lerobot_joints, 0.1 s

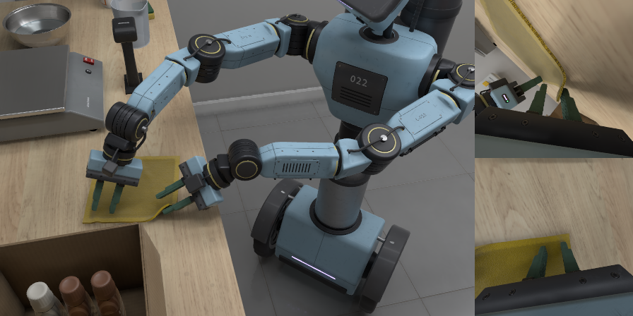R joints 100 23 -109 33 -82 61 -33, 725 -341 182, 49 -7 -87, 59 -71 39, 28. L joints 82 -16 -73 39 -118 36 -136, 646 -227 188, 59 -63 -51, 40 77 -50, 28. Torso joints 158. Camera 1127 262 981, -61 -38 -70, -54 84 1
{"right_j1.pos": 100.1, "right_j2.pos": 23.5, "right_j3.pos": -108.6, "right_j4.pos": 33.5, "right_j5.pos": -82.3, "right_j6.pos": 61.4, "right_j7.pos": -32.7, "right_grip.pos": 25, "left_j1.pos": 81.7, "left_j2.pos": -16.0, "left_j3.pos": -72.9, "left_j4.pos": 38.5, "left_j5.pos": -117.8, "left_j6.pos": 36.3, "left_j7.pos": -135.9, "left_grip.pos": 25, "t1.pos": 157.8}

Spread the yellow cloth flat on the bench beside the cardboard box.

{"right_j1.pos": 100.2, "right_j2.pos": 23.4, "right_j3.pos": -108.6, "right_j4.pos": 33.4, "right_j5.pos": -82.3, "right_j6.pos": 61.5, "right_j7.pos": -32.7, "right_grip.pos": 26, "left_j1.pos": 81.9, "left_j2.pos": -15.8, "left_j3.pos": -72.9, "left_j4.pos": 38.9, "left_j5.pos": -117.9, "left_j6.pos": 36.5, "left_j7.pos": -135.5, "left_grip.pos": 26, "t1.pos": 157.8}
